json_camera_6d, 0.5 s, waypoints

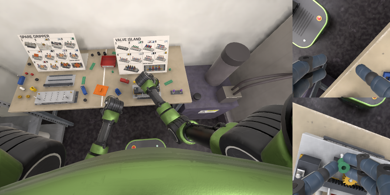R 39 -42 963, -3 41 91, -88 42 -22, 6, tips 0 -11 145, 12 11 146, -12 11 146. L -204 78 879, 0 40 92, -60 -73 32, 42, tips 0 30 145, 12 -29 146, -12 -29 146. Base. Head -4 67. Camera 965, 0 -39 -92
{"right": {"position": [0.039, -0.042, 0.963], "rotation": [0.475, 0.807, -0.351, -0.880, 0.423, -0.218], "gripper": 0.006, "thumb": [0.000, -0.011, 0.145], "index": [0.012, 0.011, 0.146], "middle": [-0.012, 0.011, 0.146]}, "left": {"position": [-0.204, 0.078, 0.879], "rotation": [-0.799, 0.553, -0.238, -0.602, -0.734, 0.315], "gripper": 0.042, "thumb": [0.000, 0.030, 0.145], "index": [0.012, -0.029, 0.146], "middle": [-0.012, -0.029, 0.146]}, "base": [0.000, 0.000, 0.000], "head": [-0.072, 1.164]}

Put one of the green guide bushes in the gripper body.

{"right": {"position": [0.039, -0.035, 0.980], "rotation": [0.475, 0.807, -0.351, -0.880, 0.423, -0.218], "gripper": 0.000, "thumb": [0.000, -0.006, 0.143], "index": [0.012, 0.007, 0.144], "middle": [-0.012, 0.006, 0.144]}, "left": {"position": [-0.204, 0.078, 0.879], "rotation": [-0.799, 0.553, -0.238, -0.602, -0.734, 0.315], "gripper": 0.042, "thumb": [0.000, 0.029, 0.145], "index": [0.012, -0.029, 0.146], "middle": [-0.012, -0.029, 0.146]}, "base": [0.000, 0.000, 0.000], "head": [-0.072, 1.164]}
